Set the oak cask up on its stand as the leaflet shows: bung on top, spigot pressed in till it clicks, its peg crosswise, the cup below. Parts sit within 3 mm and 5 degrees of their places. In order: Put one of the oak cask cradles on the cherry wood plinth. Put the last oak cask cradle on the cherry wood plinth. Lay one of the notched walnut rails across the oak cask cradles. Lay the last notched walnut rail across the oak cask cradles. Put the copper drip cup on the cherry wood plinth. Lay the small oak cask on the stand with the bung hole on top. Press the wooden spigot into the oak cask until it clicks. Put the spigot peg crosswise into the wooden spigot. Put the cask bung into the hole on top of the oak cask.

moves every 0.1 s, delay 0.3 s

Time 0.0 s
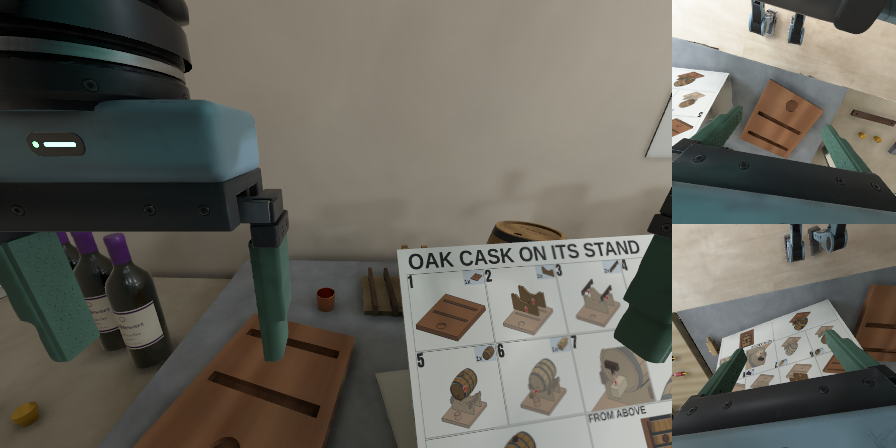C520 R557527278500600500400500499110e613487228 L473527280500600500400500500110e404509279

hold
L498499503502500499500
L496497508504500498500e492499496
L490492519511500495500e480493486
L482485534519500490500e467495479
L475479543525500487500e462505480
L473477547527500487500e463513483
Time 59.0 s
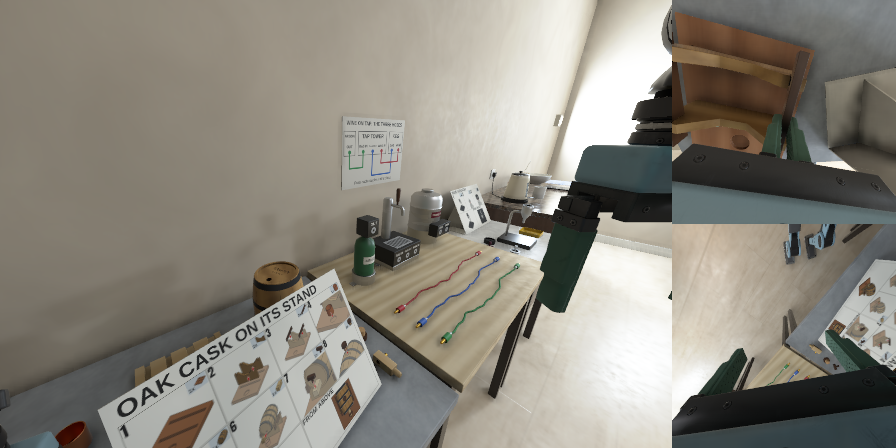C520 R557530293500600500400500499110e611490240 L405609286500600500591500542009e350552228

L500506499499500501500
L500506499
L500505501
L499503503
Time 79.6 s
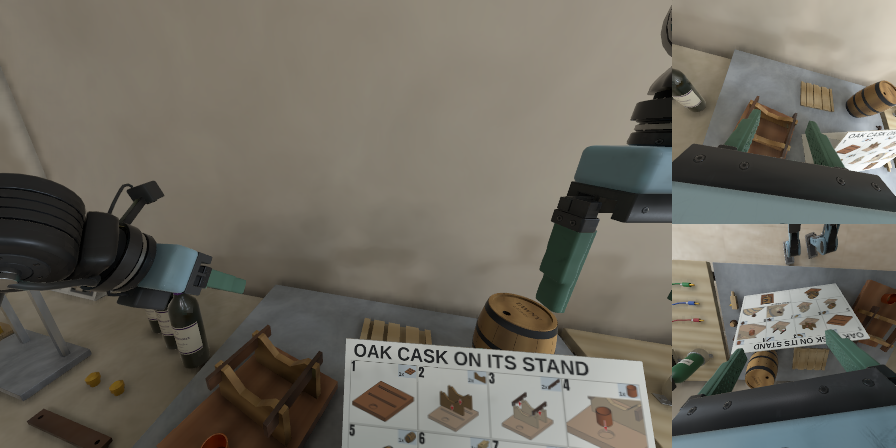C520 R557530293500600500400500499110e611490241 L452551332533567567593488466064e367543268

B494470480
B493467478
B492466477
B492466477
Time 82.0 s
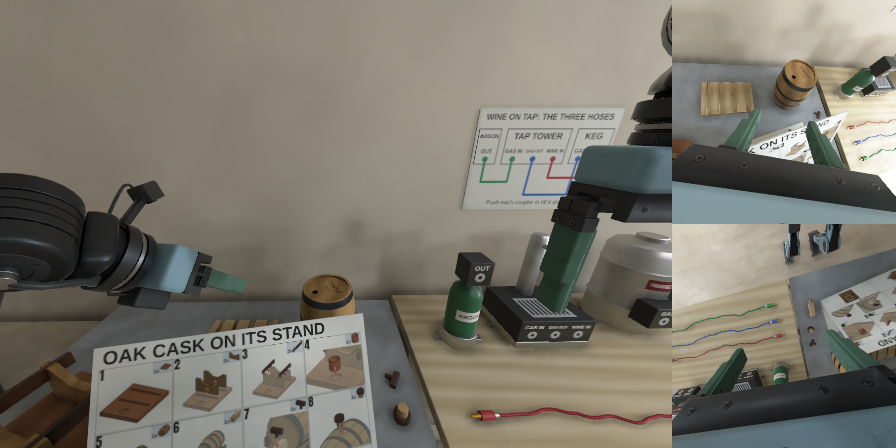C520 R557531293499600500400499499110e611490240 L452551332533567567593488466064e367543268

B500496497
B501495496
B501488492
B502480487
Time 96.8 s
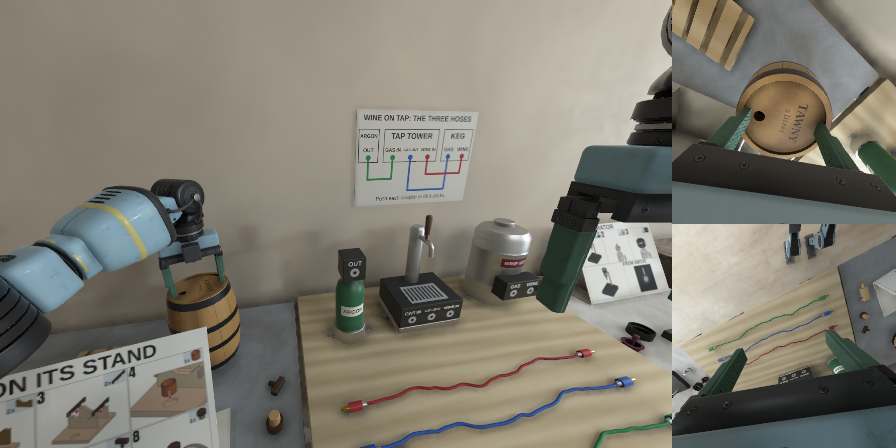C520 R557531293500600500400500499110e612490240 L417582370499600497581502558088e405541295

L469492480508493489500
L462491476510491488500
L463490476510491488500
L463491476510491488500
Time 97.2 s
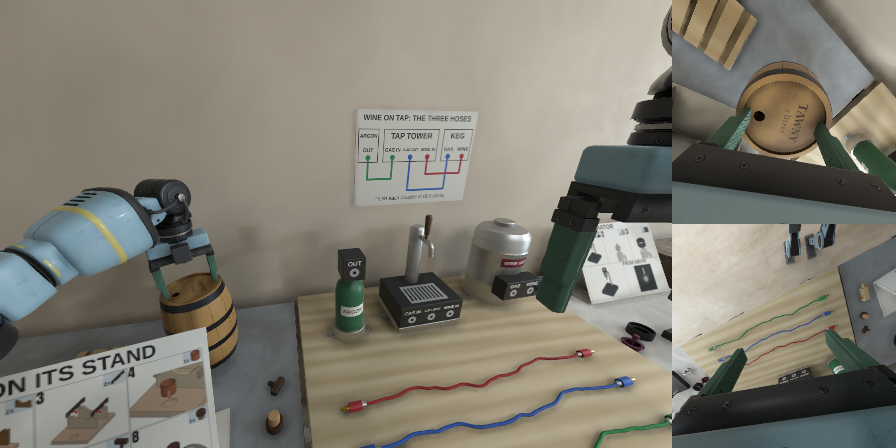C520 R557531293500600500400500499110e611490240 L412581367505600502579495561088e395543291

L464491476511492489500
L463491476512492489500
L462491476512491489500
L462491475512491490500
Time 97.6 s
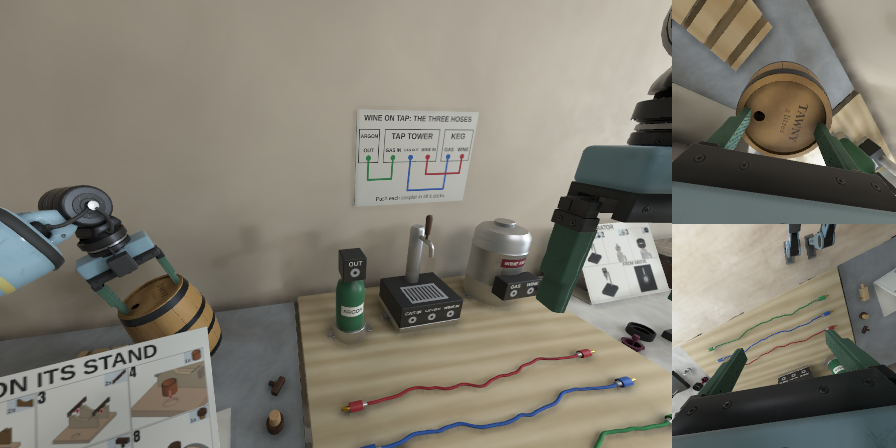C520 R557530293500600500400500499110e612490240 L398579359519597517568474568088e372548274

L462491475513492491500
L463492475513492491500
L463493474513491491500
L463494473513491491500
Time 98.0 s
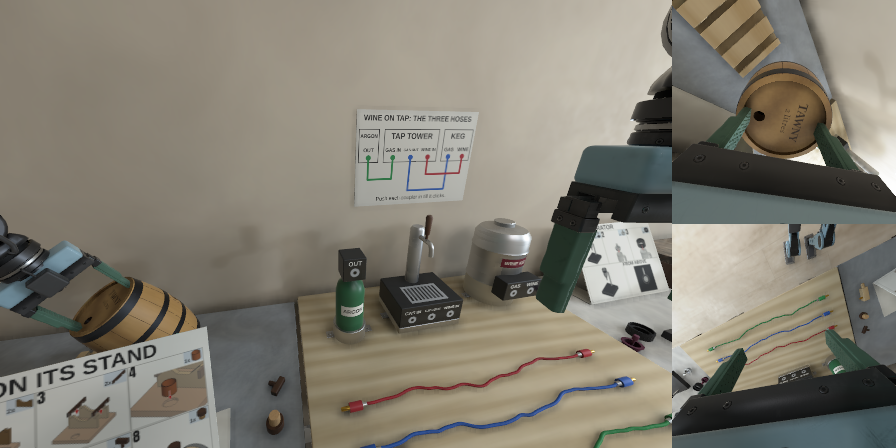C520 R557531293500600500400500499110e612490240 L379577348531587539552450570088e357552252

L462494471514491492500
L463496470514492493500
L463497470514492494500e500490452
L464498470513491494500
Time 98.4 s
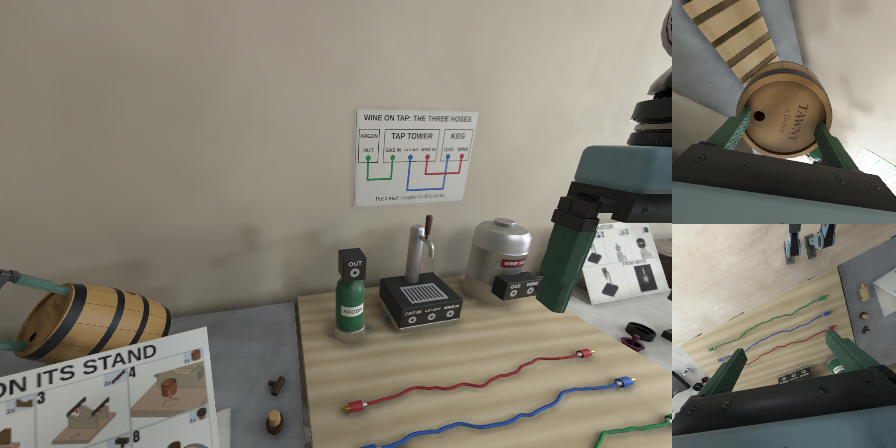C520 R557531293500600500400500499110e612490240 L363575338535574558536432564088e351551229

L464499469514491494500
L465501467514492494500
L465501466514492495500
L467502466513492495500
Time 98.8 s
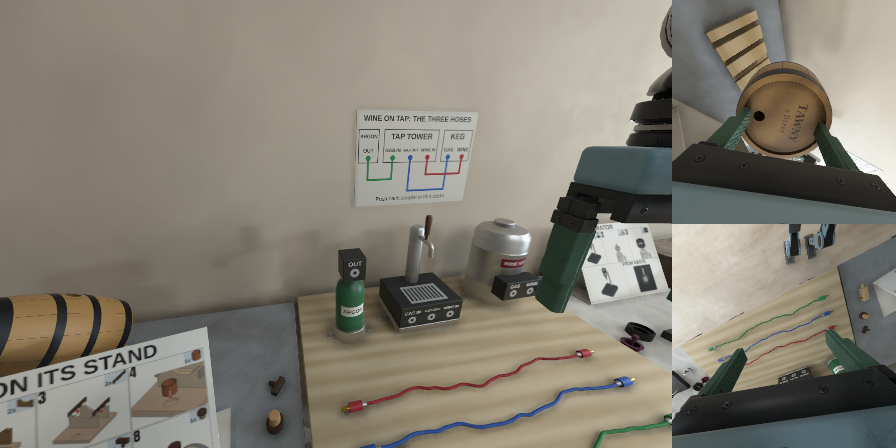C520 R557531294500600500400500499110e612490240 L347575325533558574523419553088e351547209

L469503466513492496500
L469503467514493496500
L469503466514493496500e510527476
L470504465514493496500
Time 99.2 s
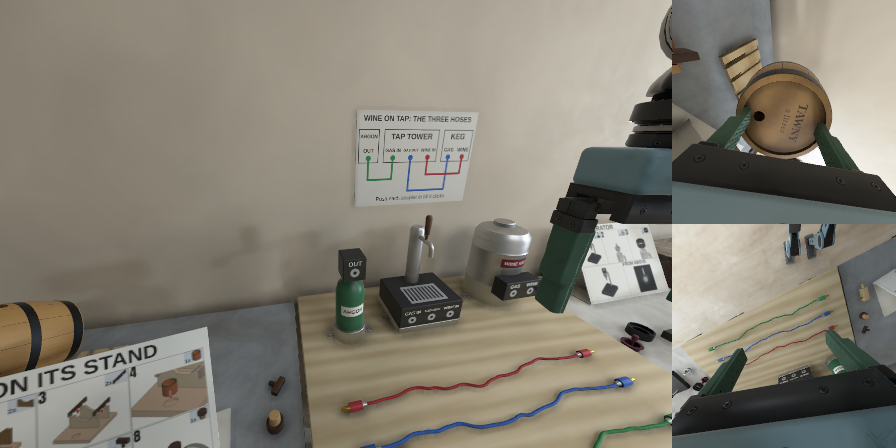C520 R557531294500600500400500499110e612490240 L332577311528542587512409540088e354548194

L471505465514493497500
L472505465514494498500
L472506464514494498500
L473508464513494498500
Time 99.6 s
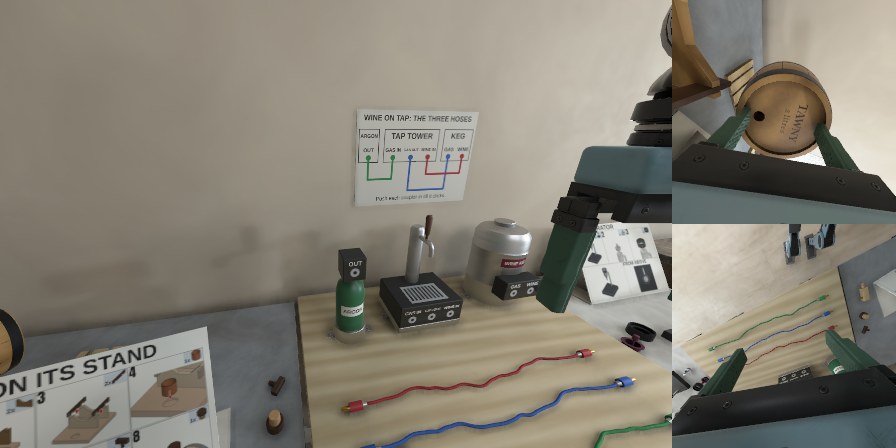C520 R557531293500600500400500499110e612490240 L318580296520525595505403525088e357557184

L476511464512494498500
L482517466511495499500
L487521469509496499500
L494519479507498500500
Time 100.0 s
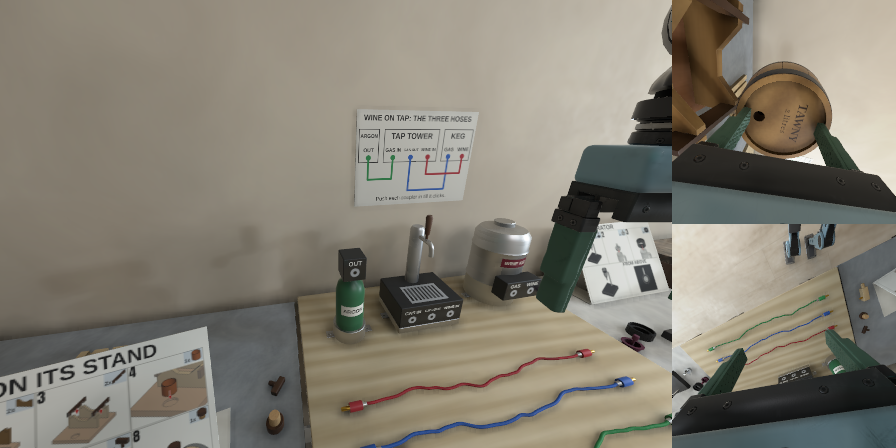C520 R557530293500600500400500499110e612490240 L306584280511510599501400510088e361567179

L499514490
L502506498
hold
hold
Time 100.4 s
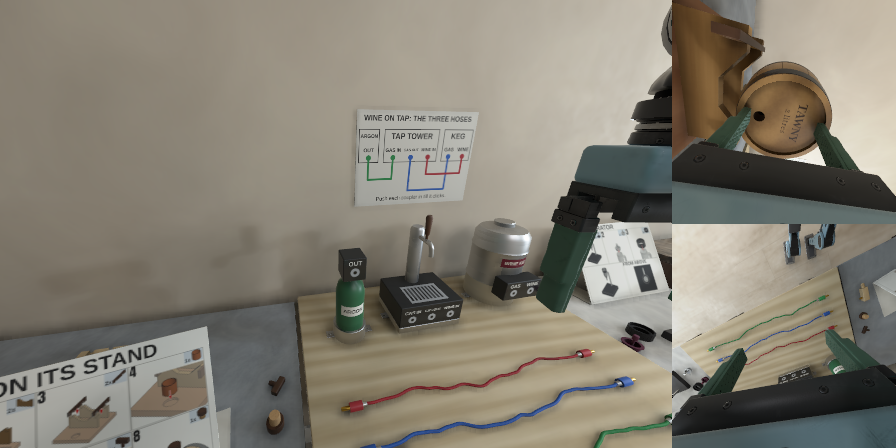C520 R557530293500600500400500499110e612490240 L299593267506502600500400502088e364575178

hold
hold
hold
hold
hold
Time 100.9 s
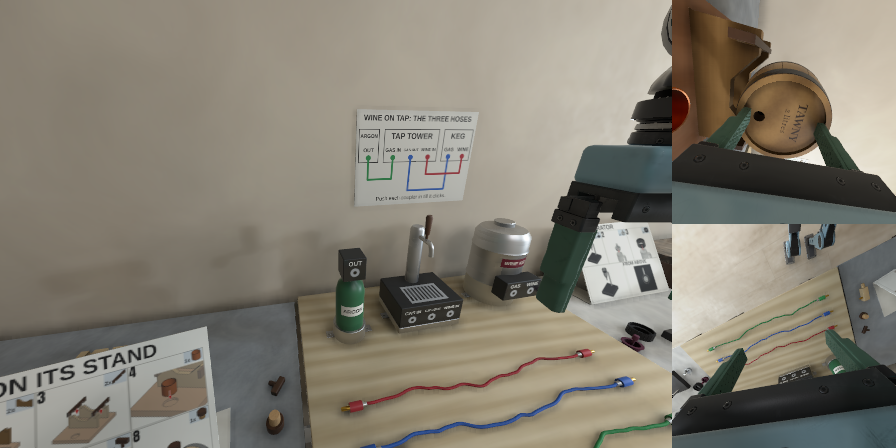C520 R557530293500600500400500499110e612490240 L299596266506502600501400502088e364576178

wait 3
L498493500
L495492500505501501500
L496496500
L500501500505500501500
L501503500
L502503500
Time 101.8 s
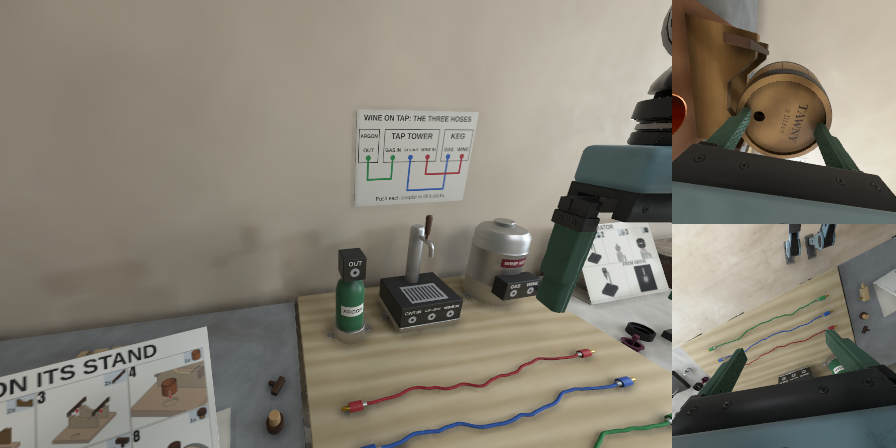C520 R557530293500600500400500499110e612490240 L298595267507502600501400502088e363575180

L501502500
L502500500
L502499500
L501499500504500500500
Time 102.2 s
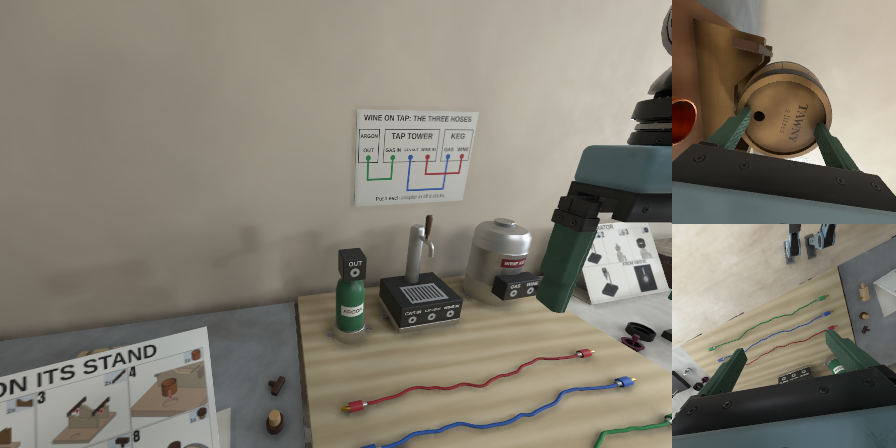C520 R557530293500600500400500499110e612490240 L298598267507502600502400502088e363577181

L501499500503500500500
L502499501
L502501500502500500500
L501502500501500501500
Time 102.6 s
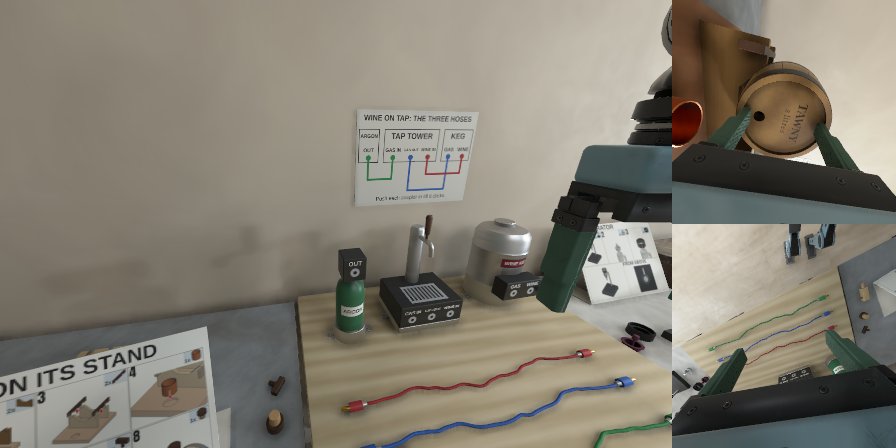C520 R557530293500600500400500499110e612490240 L297599267507502600503400502088e363578182

L501502500
hold
hold
hold
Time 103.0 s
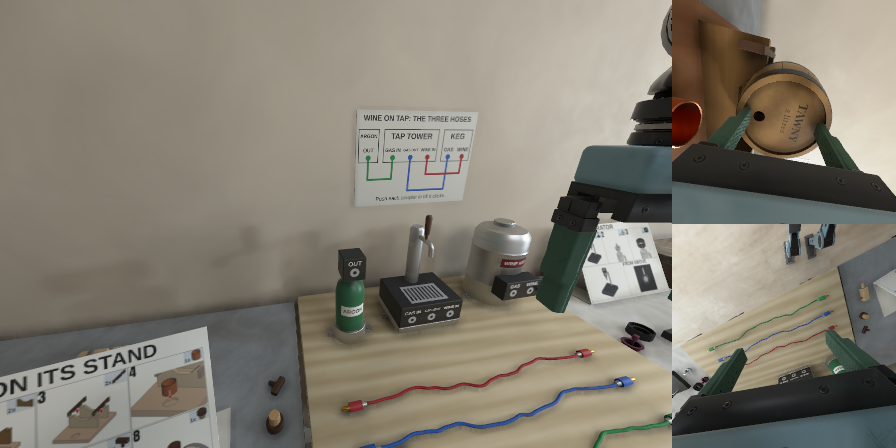C520 R557531293500600500400500499110e611490240 L297599267506502600503400502088e363578182

L501502499500501500490
L501502499500501500490
L501501500500500500490
hold
hold
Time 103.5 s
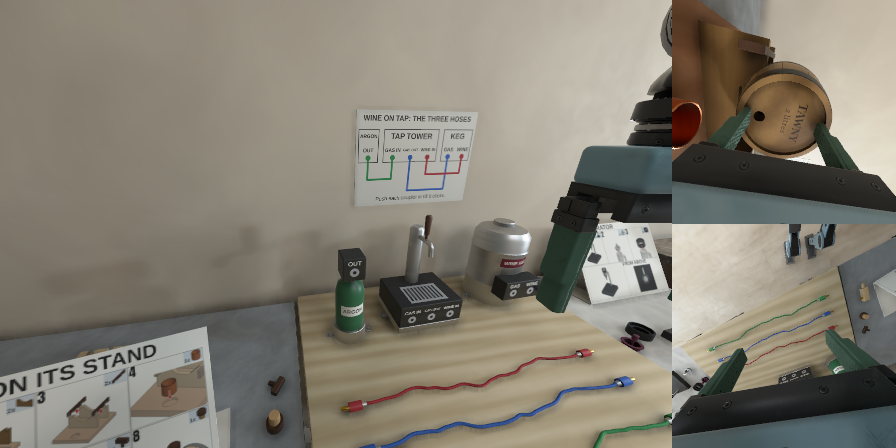C520 R557531293500600500400500499110e611490240 L297599267506502600503400502082e363578182

L500500500
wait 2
L499500494
L499498487
L498492474e506499488
L498482466e507494483
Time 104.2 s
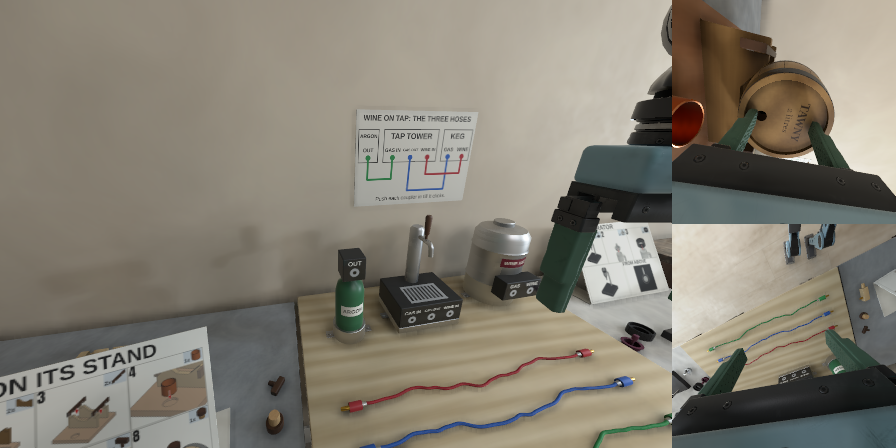C520 R557530293500600500400500499110e611490240 L298600267506502600503400502072e363578182

L499466474e505484481
L500450490e502475483
L500443499
L500444500
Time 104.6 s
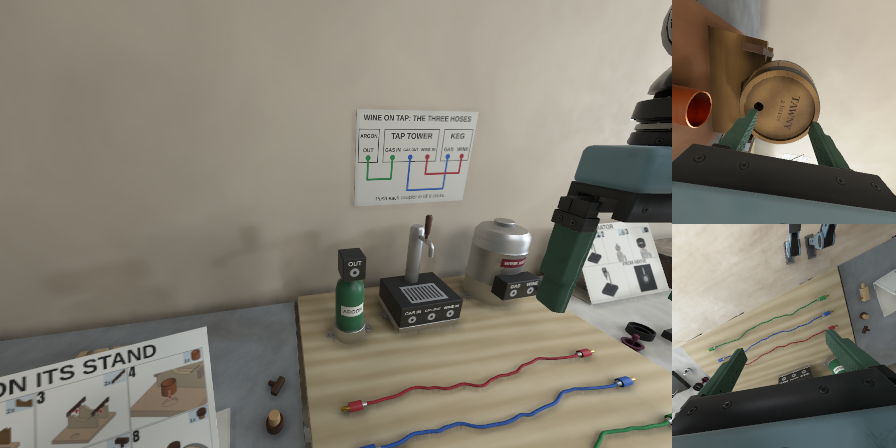C520 R557531293500600500400500499110e611490240 L297596257506502600503400502072e365577177

L500454500501500501500
L500466500
L500482500
hold
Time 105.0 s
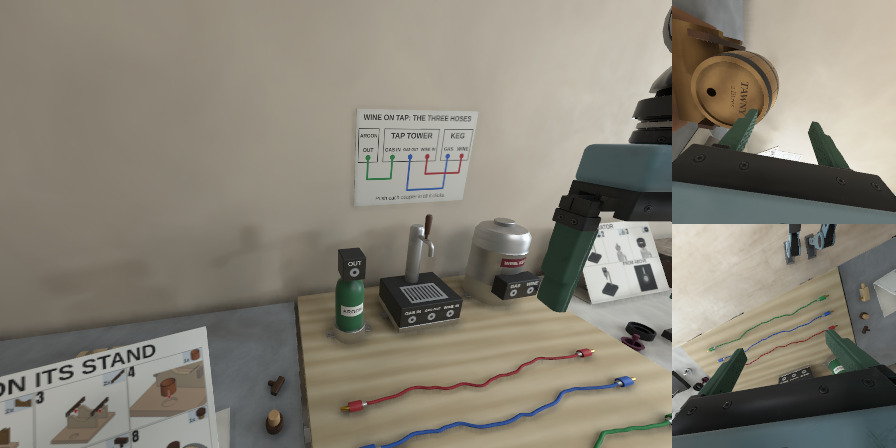C520 R557530293500600500400500499110e611490240 L297573255507502600503400502072e366565171

hold
hold
B499501503
B496505512
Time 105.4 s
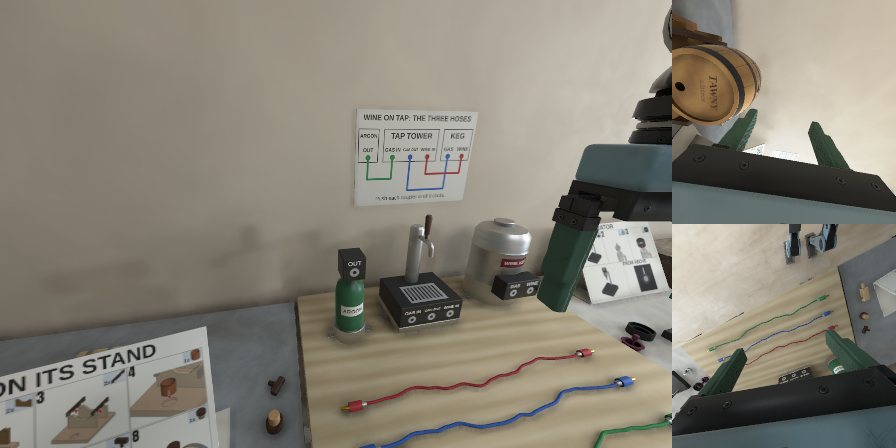C520 R557530293500600500400500499110e611490240 L297564255506502600504400502072e366561169

B491510524
B486516538
B481520549
B477524559
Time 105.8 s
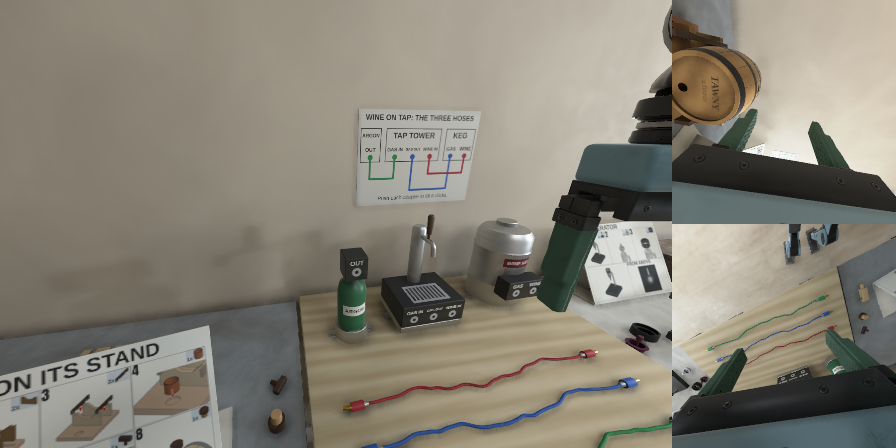C520 R557530293499600500400499499110e611490240 L297564255506502600504400501072e365561169

B474526566
B472529572
B471530575
B470530577
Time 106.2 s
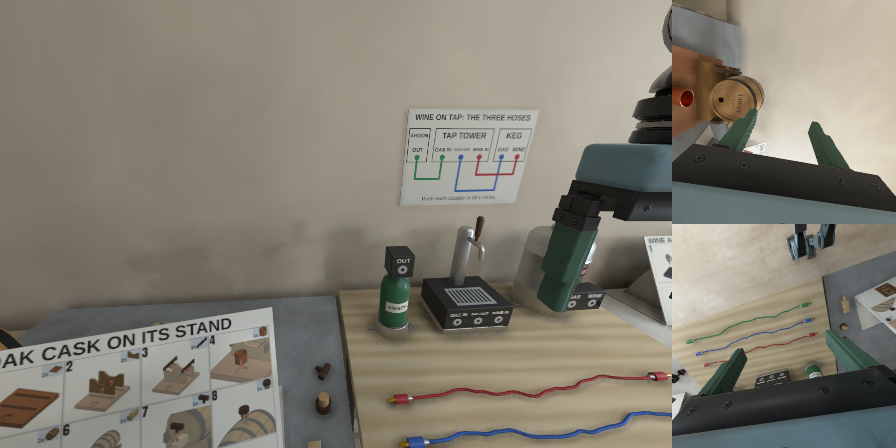C520 R557530293500600500400500499110e611490240 L297564255506502600504400501072e366561169

B470529575
B472528572
B475526565
L501499501 B478523558
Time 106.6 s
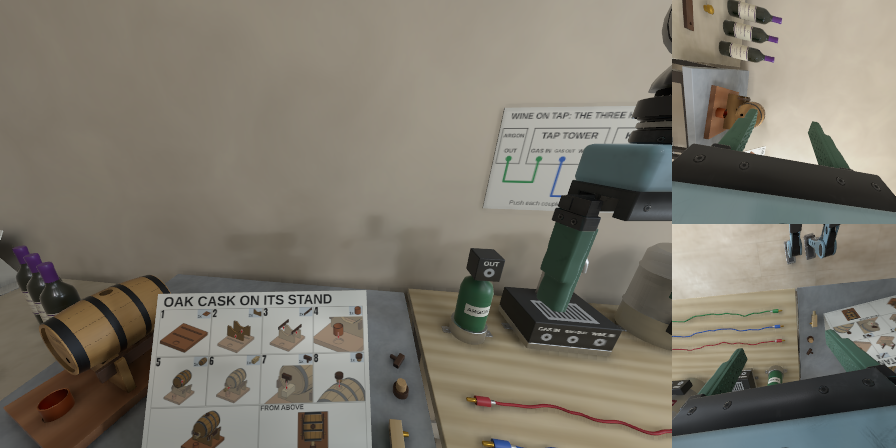C520 R557530293500600500400500499110e612490240 L297565255506502600503400501072e366561169

B482519548
B486515537
B491510524
B496504511
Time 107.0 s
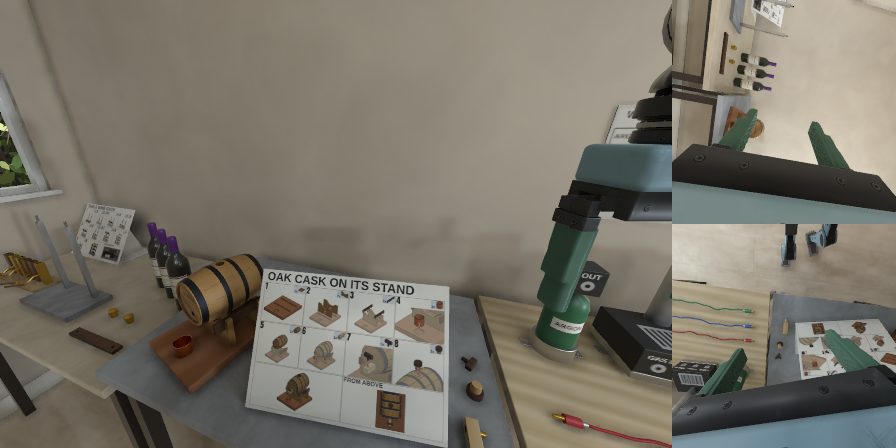C520 R557530293500600500400500499110e612490240 L297565255506502600503400501072e366561170

hold
hold
hold
hold
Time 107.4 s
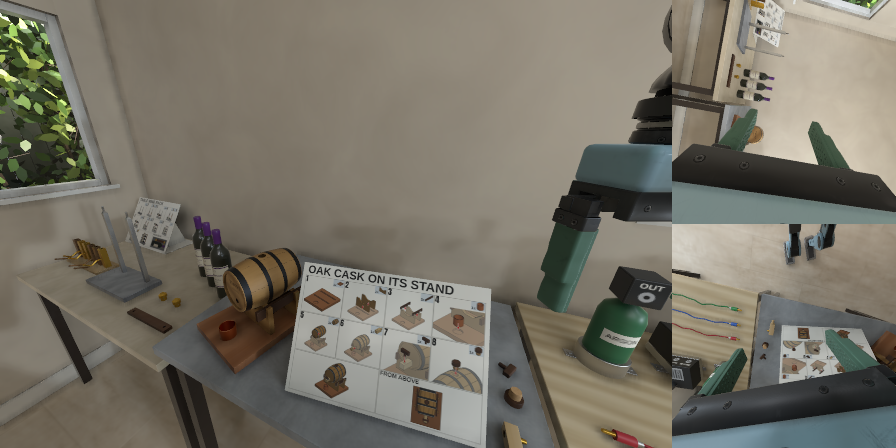C520 R557530293500600500400500499110e612490241 L297565255506501600503400501072e366561170

hold
hold
hold
hold
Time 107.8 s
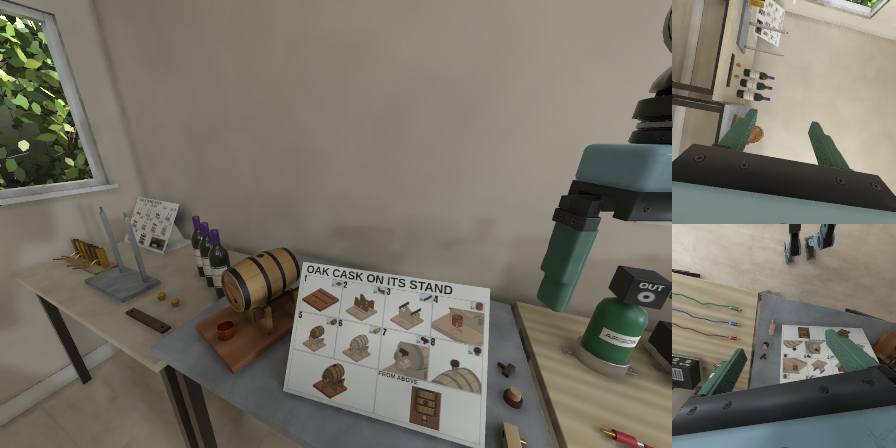C520 R557530293500600500400500499110e611490240 L297564255506502600504400501072e366561170

hold
R501505501
R503512503501502500460
R506526506502504499460
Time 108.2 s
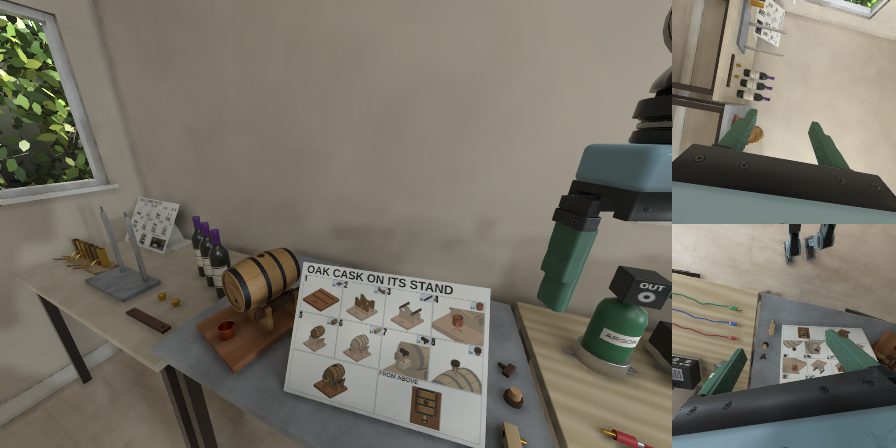C520 R557530293500600500400500499110e611490240 L297564255506502600504400501072e366561170

R509540509503505499460
R511549512504506499464
R512550512504507498500
R512551512504507498500
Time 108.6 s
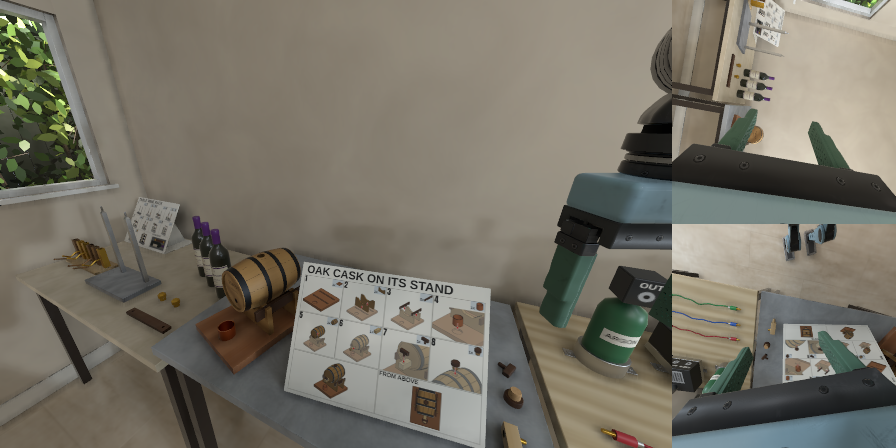C520 R559538295501600502400501503084e613491241 L297564255506502600504400501072e366561170

R511550512505507499500
R511551512505507499500
R511550512505507499500
R512551512505507499500
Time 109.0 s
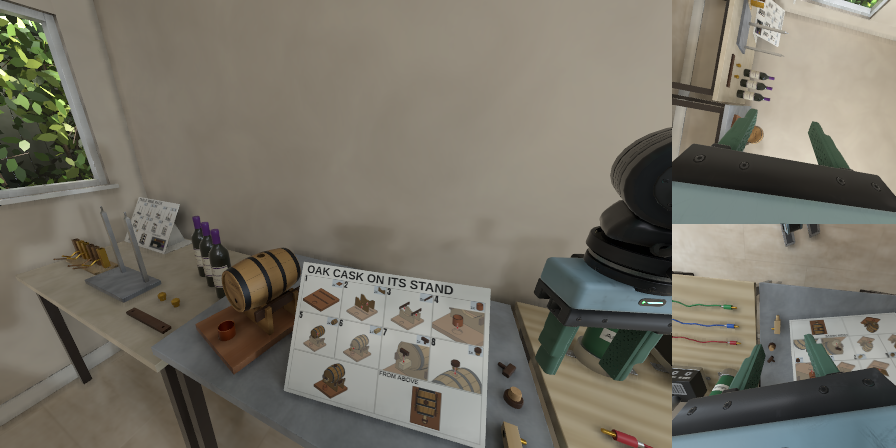C520 R564557300503600507401502512056e618497243 L297564255506502600504400501072e366561170

R512551512505506499500
R512551512505506500500
R511551512505507500500
R511551513505507500500
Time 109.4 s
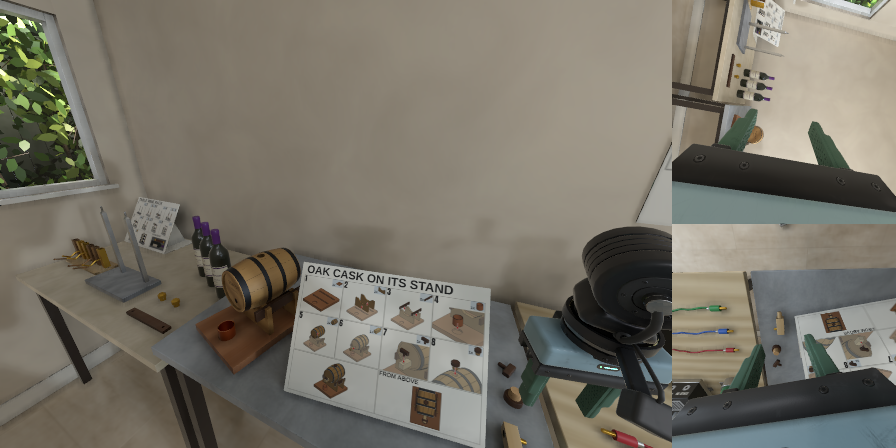C520 R569582306506599514403503524056e620502249 L297564255506502600504400501072e366561170

R511550513505506499500
R511551512504506499500
R509548510503505500500
R506537508
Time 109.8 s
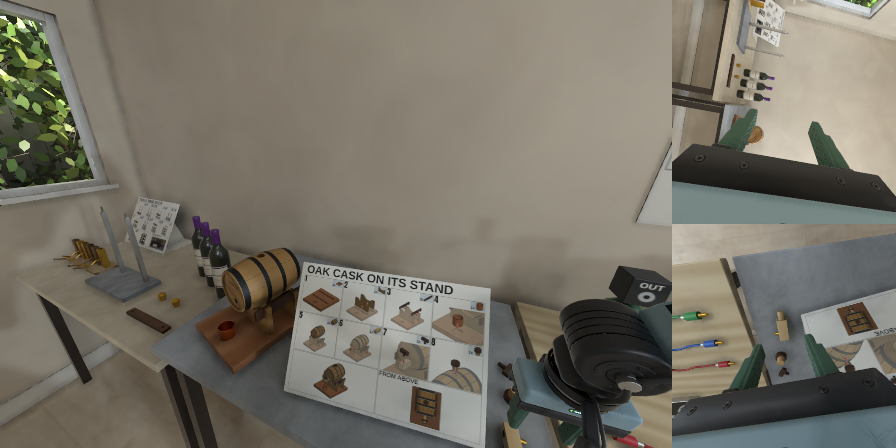C520 R574604312508598520406501534056e619509258 L297564255506502600504400501072e366561170

R503525504501501500500
R501511502
hold
hold
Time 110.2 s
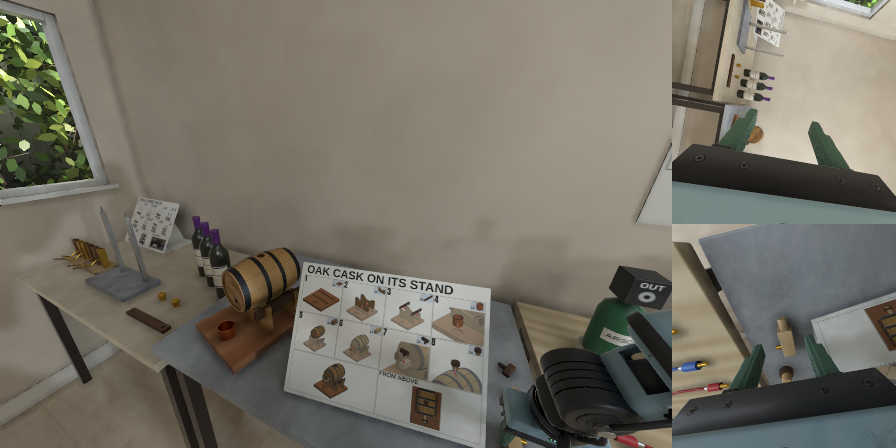C520 R577622315510597522408500539056e617518268 L297564255506502600504400501072e366561169

hold
R501504503
R502509506501501500500
R502516508
R503522508e501519509
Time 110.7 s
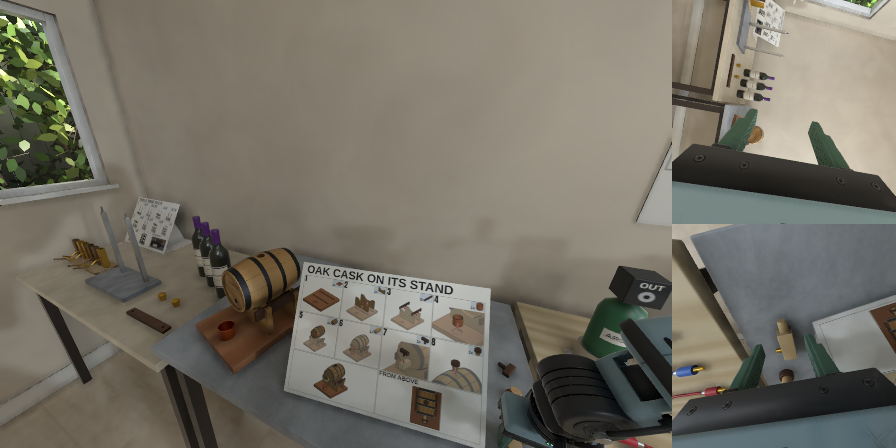C520 R578625316510597523408500539056e617519269 L297564255506502600504400501072e366561170

R503521507e505522506
R502515504501500500460e505519503
R501508502501500500460
R501504500500500500460
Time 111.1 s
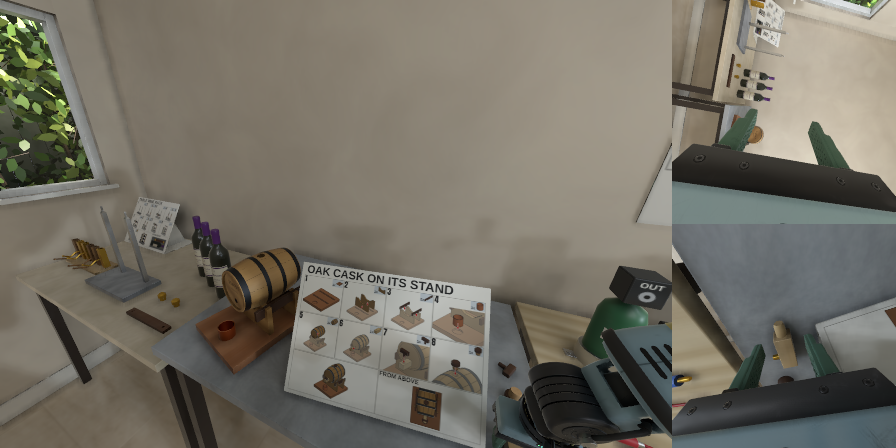C520 R579632319510597523408500540056e616524273 L297564255506502600504400501072e366561169

R500499501500500500467
hold
R500499500
R500497500
